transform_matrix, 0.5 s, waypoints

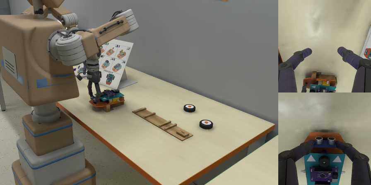R 239 -43 65, 0 1 -100, 6 100 1, 38, tips 0 -27 145, 0 28 146. L 299 236 106, 2 -14 -99, 98 18 0, 54, tips 0 36 146, 0 -35 146. Base. Camera -366 -1156 613, 58 72 -38, 78 -62 1
right matrix: -0.998 0.061 -0.005 0.239 0.061 0.998 0.007 -0.043 0.005 0.007 -1.000 0.065; gripper: 0.038; thumb: 0.000 -0.027 0.145; index: 0.000 0.028 0.146
left matrix: -0.176 0.984 0.022 0.299 0.974 0.178 -0.137 0.236 -0.139 -0.003 -0.990 0.106; gripper: 0.054; thumb: 0.000 0.036 0.146; index: 0.000 -0.035 0.146
base: 0.000 0.000 0.000

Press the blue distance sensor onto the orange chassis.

right matrix: -0.998 0.061 -0.005 0.239 0.061 0.998 0.007 -0.043 0.005 0.006 -1.000 0.065; gripper: 0.044; thumb: 0.000 -0.031 0.146; index: 0.000 0.031 0.146
left matrix: -0.176 0.984 0.021 0.299 0.975 0.178 -0.136 0.236 -0.138 -0.003 -0.990 0.105; gripper: 0.055; thumb: 0.000 0.035 0.146
